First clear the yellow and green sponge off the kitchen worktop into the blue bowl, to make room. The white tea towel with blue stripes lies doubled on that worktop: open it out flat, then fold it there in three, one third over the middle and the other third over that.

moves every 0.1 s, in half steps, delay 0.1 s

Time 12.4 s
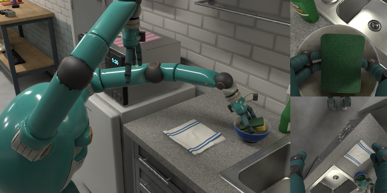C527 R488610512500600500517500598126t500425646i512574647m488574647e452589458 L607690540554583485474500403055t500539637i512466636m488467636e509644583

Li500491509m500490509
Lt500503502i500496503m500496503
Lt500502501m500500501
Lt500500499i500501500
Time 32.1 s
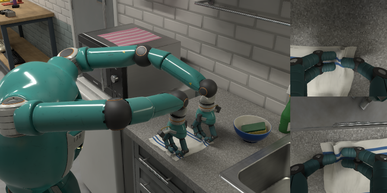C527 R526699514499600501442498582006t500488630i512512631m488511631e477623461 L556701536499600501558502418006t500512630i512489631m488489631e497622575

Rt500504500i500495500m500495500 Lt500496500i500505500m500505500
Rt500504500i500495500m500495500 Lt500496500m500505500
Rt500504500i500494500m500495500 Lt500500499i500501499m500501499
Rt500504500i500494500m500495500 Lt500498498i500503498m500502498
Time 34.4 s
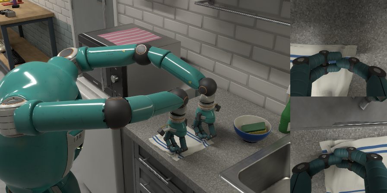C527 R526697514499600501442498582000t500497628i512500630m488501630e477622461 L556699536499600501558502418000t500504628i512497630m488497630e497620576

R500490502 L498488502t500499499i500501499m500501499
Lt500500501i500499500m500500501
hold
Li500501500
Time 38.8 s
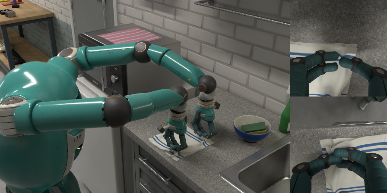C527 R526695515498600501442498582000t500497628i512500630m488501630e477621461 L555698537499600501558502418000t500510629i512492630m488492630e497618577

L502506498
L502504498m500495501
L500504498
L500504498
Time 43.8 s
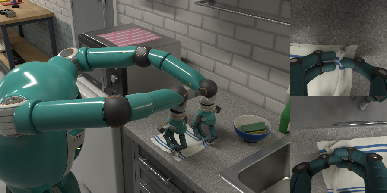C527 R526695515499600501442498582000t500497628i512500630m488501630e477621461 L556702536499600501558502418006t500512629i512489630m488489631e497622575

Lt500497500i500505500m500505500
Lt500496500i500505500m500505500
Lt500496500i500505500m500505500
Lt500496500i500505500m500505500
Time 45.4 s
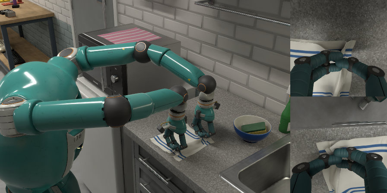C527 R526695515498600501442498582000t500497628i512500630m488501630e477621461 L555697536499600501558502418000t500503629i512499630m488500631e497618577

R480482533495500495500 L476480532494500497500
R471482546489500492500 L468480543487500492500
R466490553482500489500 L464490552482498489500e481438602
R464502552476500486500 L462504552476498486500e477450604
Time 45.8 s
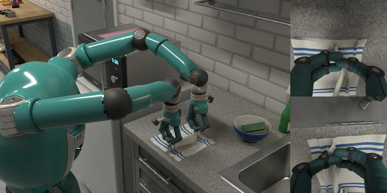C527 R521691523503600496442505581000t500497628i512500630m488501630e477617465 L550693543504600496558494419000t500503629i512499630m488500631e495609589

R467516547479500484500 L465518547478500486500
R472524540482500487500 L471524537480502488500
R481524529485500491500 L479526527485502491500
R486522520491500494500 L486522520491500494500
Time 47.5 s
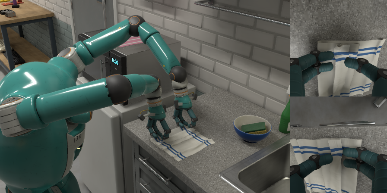C527 R513696534515596478444527579018t500481630i512516630m488517631e476614483 L541698555516596478556473422019t500519629i512483630m488483630e489601614

R503468494 L503468494
R517464475506500503500 L518462477506500503500
R531468455511500508500 L533466455511500508500
R543482433516500511500 L546482435518500511500
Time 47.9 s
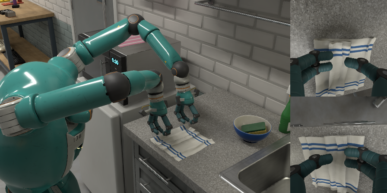C527 R515689531514597480444524579019t500481630i512518630m488518631e476611480 L544691552514597480556476421020t500519630i512482630m488482630e488599613

R548498423520500514500 L554496426522500514500
R545504429520500514500 L549504432518500513500
R537504444516500511500 L541502444515500509500
R533502453513500508500 L536500456513500506500
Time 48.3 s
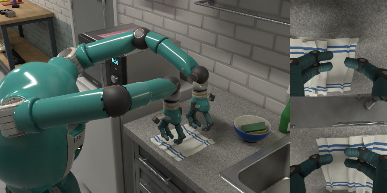C527 R524689517504600494442507581020t500481630i512518630m488518631e476615465 L554691538504600494558493419020t500519630i512482630m488482630e495608590

R526504460511500506500 L531500461511500506500
R520504467509500506500 L526502468509500504500
R513500482 L516500480
R505500495 L505498495502498500500
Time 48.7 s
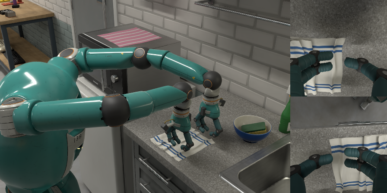C527 R530689509499600502442498582019t500481630i512518630m488518631e476619459 L559691531499600501558502418020t500519630i512482630m488482630e496622569

hold
L502500502
hold
hold
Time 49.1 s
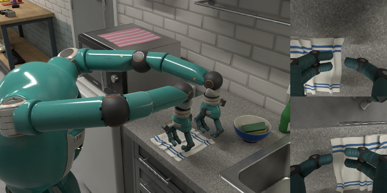C527 R530689509499600501442498582019t500481630i512518630m488518631e476619458 L559691531498600502558502419020t500519630i512482630m488482630e495624566

hold
R500510498 L504510503
R501522494 L505522505
R502534490 L504534509
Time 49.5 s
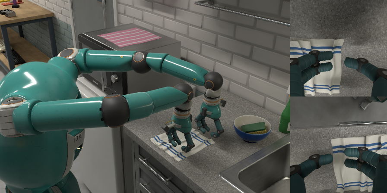C527 R530691509499600501442498581019t500481630i512518630m488518631e476619458 L560693531499600502558502419020t500519630i512482630m488482630e495625565

R502536490 L506536509
R501534494 L504534509
R500528498 L504528503
R500522498 L504520501
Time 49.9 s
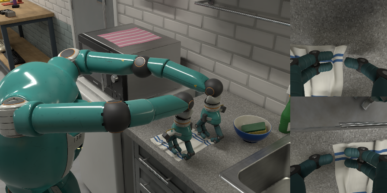C527 R530697507498600501442498581019t500481630i512518630m488518631e477623457 L561699533498600502558502419020t500519630i512482630m488482630e496630566

R500522498 L500522500
R500518500 L500518500
R500514502 L500514500e496508497
L500510500e496506497
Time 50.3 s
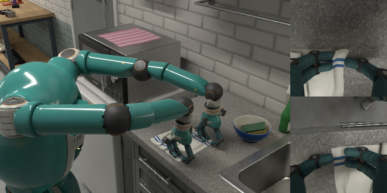C527 R530702507499600501442498582019t500481629i512518630m488518631e477626458 L561704533499600502558502419020t500519630i512482630m488482630e495633565

Le498502500
Ri500501501
Rt500499501m500501501
R500508500t500504501i500497501m500497501 Lt500496501i500503501m500504501
Rt500505501i500496501m500496501 Lt500495501i500504501
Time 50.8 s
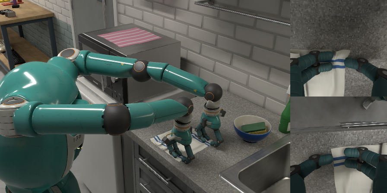C527 R530702507499600501442498582019t500481629i512517630m488517630e477626458 L561704533499600502558502419019t500518629i512483630m488482630e495634564

Ri500496501m500496501 Li500504500m500504500
Rt500503501i500496501m500495501 Lt500497500i500505500m500505500
Rt500503501i500496501m500496501 Lt500497500i500505500m500505500
Ri500496501m500496501
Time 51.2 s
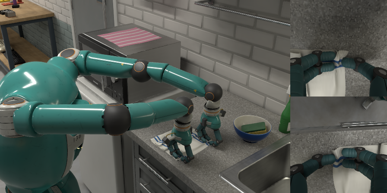C527 R530702507499600501442498582009t500486629i512513630m488513630e477626458 L561704533499600502558502419009t500513629i512487630m488487630e495634564

Rt500503501i500496501m500495501 Lt500497501i500504501m500504501
Rt500503501i500496501 Lt500497501i500504501m500504501
Rt500504500i500496501m500495500 Lt500497501i500504501m500504501
Rt500504500i500496501m500495500 Lt500496500i500505500m500505500
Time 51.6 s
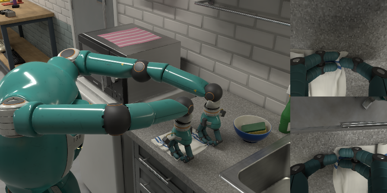C527 R530702507499600501442498582002t500489629i512508630m488508630e477626458 L561704533499600502558502419002t500511629i512492630m488491630e495634564

Rt500504500i500496500m500495500 Lt500496500i500505500m500505500
Rt500499500i500495500m500495500 Lt500501500i500505500m500505500
R498510500m500500499 Li500501500m500505500
Rt500502499i500499500m500498499 Lt500497498i500502498m500502498
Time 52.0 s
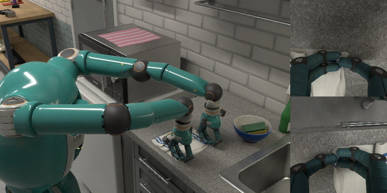C527 R530702507499600501442498582000t500490630i512504630m488504631e477626458 L561704533499600502558502419000t500509630i512495631m488495631e495634564

Rt500506497i500498498m500497498 Lt500494497i500504498m500502498
Rt500508496i500497497m500495497 Lt500492496i500505497m500503497
Ri500496498
hold
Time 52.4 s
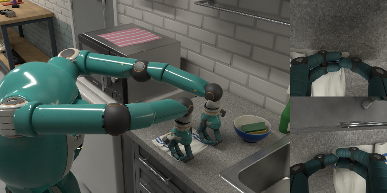C527 R530702507499600501442498582000t500490629i512503629m488503630e477626458 L561704533499600502558502419000t500508629i512495630m488497630e495634564

R498506500m500495498 L502502500
R498494502 L500492502
R497480506 L495476505
R496456511 L492454511
R491440517e495460507 L485442516498500498500
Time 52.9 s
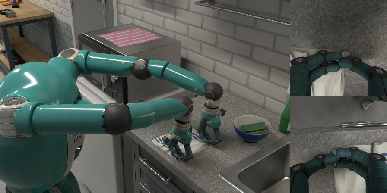C527 R530700507499600501442498582000t500491629i512504630m488503630e477625458 L561702533499600502558502419000t500508629i512495630m488497630e496630566

R483442527500500498500 L477444526496500497500
R474448540 L473450538495500495500
R466448551501500496500 L467452549493500495500
R458440562501500494500 L457444559493500493500
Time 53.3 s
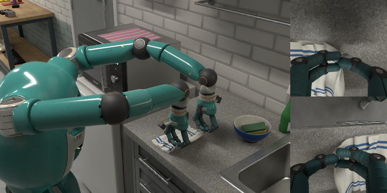C527 R527688513500600501442499582000t500491629i512504630m488503630e476616459 L557690538502600500558499419000t500508629i512495630m488497630e496613580

R453436567501500494500 L449438568492500490500
R451438570501500496500 L447438570492500490500
R450438572501500496500 L449440570491500492500
R453438571501500494500 L451442568491502492500
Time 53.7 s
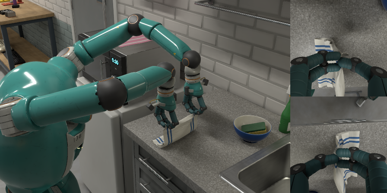C527 R518676525504600502442501582000t500491629i512504630m488503630e474607464 L549678550509599494558490419000t500508629i512495630m488497630e488595603

R453436571501500494500 L449440568492502490500
R451436568501500494500e489476525 L449438568492500490500e430468593
R451436568503500494500e482456545 L451438568491500492500e432486593
R453436569501500496500 L451438568493500493500e432506597
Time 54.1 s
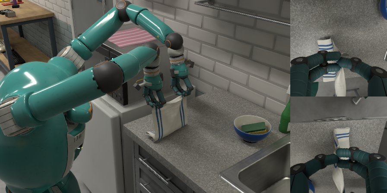C527 R506660542510599503442503582000t500491629i512504630m488503630e471598472 L537663566518597487556479420000t500508629i512495630m488497630e474586625

R455430571501500494500 L453434571493500493500e430516593
R453438571501500496500 L451440570495500493500e436528582
R455434567503500496500 L453436567495500493500e435536578
R453436567503500496500 L453436567495500493500e439542568
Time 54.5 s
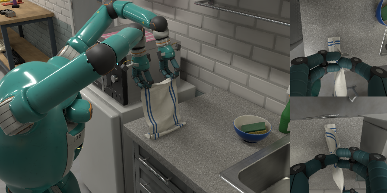C527 R497648555513599503443505582000t500491629i512504630m488503630e465588484 L527651579524596482555472421000t500508629i512495630m488497630e459589645

R453434569501500494500 L453434569495502495500e440544560
R453434569501500496500 L451436570495502495500e444546551
R455434567503500496500 L453436567495500493500e449546544
R458438564503500496500 L456440563495500493500e455540535
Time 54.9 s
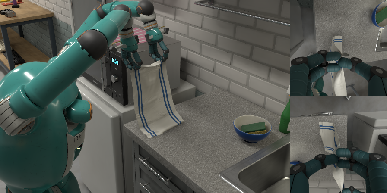C527 R486632571517598504443506582000t500491629i512504630m488503630e458582497 L516634596530593478553465422000t500508629i512495630m488497630e446599658

R464448552501500496500 L464450552497500495500
R475464538 L475464536496500497500
R486482520 L488482520
R497494508 L497492508
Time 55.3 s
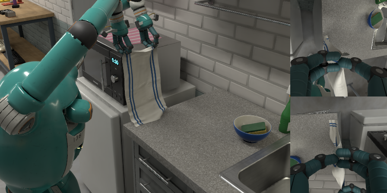C527 R478621583519598505443507582000t500491629i512504630m488503630e449579508 L508623607534591475551460424000t500508629i512495630m488497630e438606664

hold
hold
hold
hold
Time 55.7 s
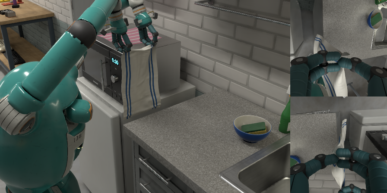C527 R477620584519598505443507582000t500491629i512504630m488503630e448579510 L507622608534591475551460424000t500508629i512495630m488497630e437606664

hold
hold
hold
hold
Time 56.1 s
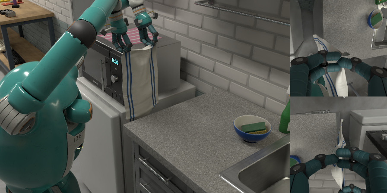C527 R477620584519598505443507582000t500491629i512504630m488503630e448579510 L507622608534591475551460424000t500508629i512495630m488497630e437606664

hold
hold
hold
hold
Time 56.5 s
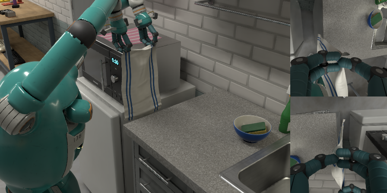C527 R477620584519598505443507582000t500491629i512504630m488503630e448579510 L507622608534591475551460424000t500508629i512495630m488497630e437606664

hold
hold
hold
hold
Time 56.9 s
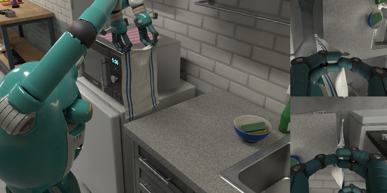C527 R477620584519598505443507582000t500491629i512504630m488503630e448579510 L507622608534591475551460424000t500508629i512495630m488497630e437606664

hold
hold
hold
hold
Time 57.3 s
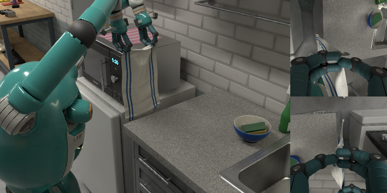C527 R477620584519598505443507582000t500491629i512504630m488503630e448579510 L507622608534591475551460424000t500508629i512495630m488497630e437606664

hold
hold
hold
hold
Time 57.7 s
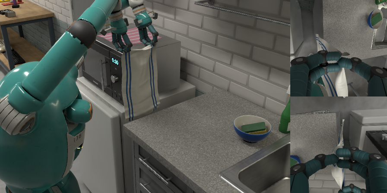C527 R477620584519598505443507582000t500491629i512504630m488503630e448579510 L507622608534591475551460424000t500508629i512495630m488497630e437606664

hold
R500498500500500498500
R502502498 L502504498
R506512491498500500500 L506512491
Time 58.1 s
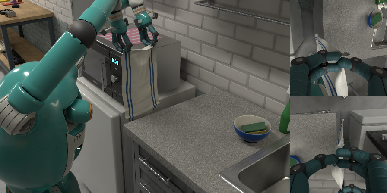C527 R477620584519598505443507582000t500491629i512504630m488503630e448578510 L507622608534591475551460424000t500508629i512495630m488497630e437606664

R514528480496500501500 L514526480
R522546467494500499500 L524546466498500502500
R533560453490500498500 L533560453
R541564442488502500500 L541562442497502504500
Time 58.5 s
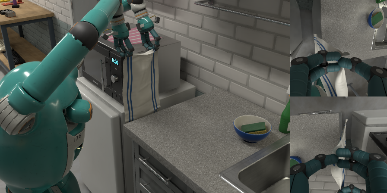C527 R480626580520598503443509582000t500491629i512504630m488503630e451579506 L510628604533591474551460424000t500508629i512495630m488497630e439605663

R545560433486502499500 L547558433
R547554429486502498500 L549554430495500503500
R550550428484502497500 L550550426495500503500
R550550428484502499500 L552548426495500503500
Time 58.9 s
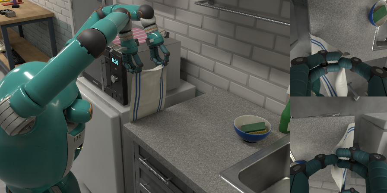C527 R490639566521597493444518581000t500491629i512504630m488503630e458583498 L520641590531591472552460424000t500508629i512495630m488497630e448600657

R550550428484500499500 L552548428
R550550428486500498500 L552548428496502501500
R550552428486502498500 L550548426496502501500
R550554428488502498500 L550550428498500502500
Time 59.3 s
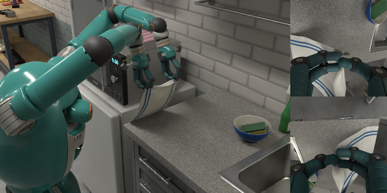C527 R501649550522596482445527579000t500491629i512504630m488503630e463587490 L531652574528591470552459425000t500508629i512495630m488497630e463595646

R549554430488502498500 L549552430498500502500
R547556431490500498500 L549554430
R547558433492500499500 L549556432498500502500
R547560433492500499500 L547560433498500502500
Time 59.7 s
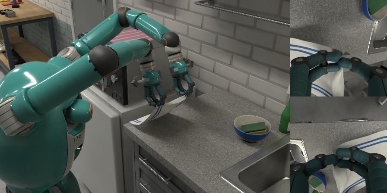C527 R512661535523594474446535577000t500491629i512504630m488503630e468592483 L542663559526591468552459425000t500508629i512495630m488497630e477597632

R545562433492502499500 L547562433
R545564433 L547562433498500500500
R545564433496500499500 L547560433
R544564435494500499500 L546562435498500500500
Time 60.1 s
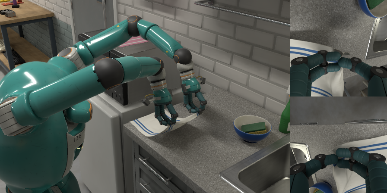C527 R522674520524592469447539576000t500491629i512503630m488503630e472600476 L552677544525591467553459426000t500508629i512495630m488497630e489604617

R544562437 L544562437
R541560442496500499500 L541560442
R534556449 L536552450
R525550462 L528546460
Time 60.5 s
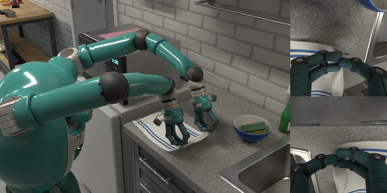C527 R531688507524591466447541574000t500491629i512503630m488503630e475608471 L562690531524591466553458426000t500508629i512495630m488497630e496615602

R519540471 L522540469
R514530480 L516532479
R510520488 L510522488
R505510493 L505510495
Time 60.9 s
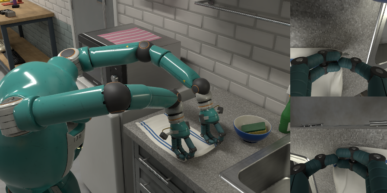C527 R536697500524591466447542574000t500491629i512503630m488503630e476615468 L567699524524591466553458426000t500508629i512495630m488497630e499624592

hold
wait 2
Ri500497498m500496498 Lm500503498
Rt500501498i500503499m500502499 L500498500t500500498i500499499m500497499
Rt500494500i500511501m500511500 Lt500507500i500491500m500489500
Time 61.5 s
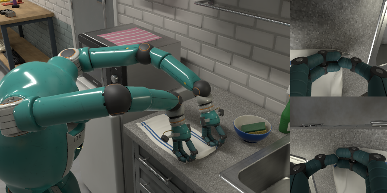C527 R537698499524591466447542574000t500491629i512504630m488503630e477616468 L567701523525591466553458426000t500508629i512495630m488497630e499625590

R500498500t500490501i500514501m500514501 Lt500511501i500487500m500486501
Rt500490501m500513501 Lt500511501m500488501
Lt500506501
Rt500498500m500503500 Lt500502500
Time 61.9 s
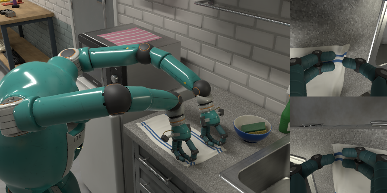C527 R537698499524591466447542574015t500483629i512515630m488515631e477615468 L567700523525591466553458426015t500517630i512485630m488485630e499625591

Lm500499500
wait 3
L500498500
R500498500
R500496500 L500496500
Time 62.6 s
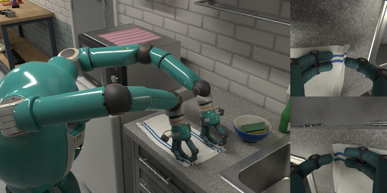C527 R537698499524591466447542574020t500481629i512518631m488518631e477615468 L567700523525591466553458426020t500519630i512482630m488482631e499625591

R500496500 L500496500
R500496500 L500496500
R498492502 L498492502
R497480506 L497480506
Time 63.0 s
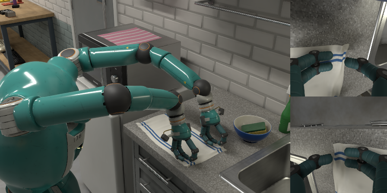C527 R537697499524591466447542574020t500481629i512518631m488518631e477615468 L567699523525591466553458426020t500519630i512482630m488482631e499625591

R492470513 L492470513
R484460523502500502500 L484460523502500502500
R472462540505500505500 L473462538505500505500
R459478560511500508500 L461478558511500508500e488456545
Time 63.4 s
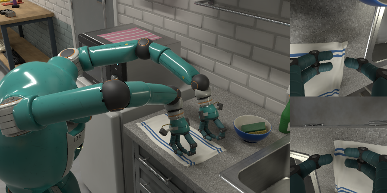C527 R535691502524591466447541574020t500481629i512518631m488518631e476611468 L565694526524591467553459426020t500519630i512482630m488482631e498620595

R448496576514500511500 L450494574514500511500e485458550
R445502579516500511500 L447498580516500513500
R445502579516500511500 L447500580518500513500
R443506579518500513500 L447502578518500513500
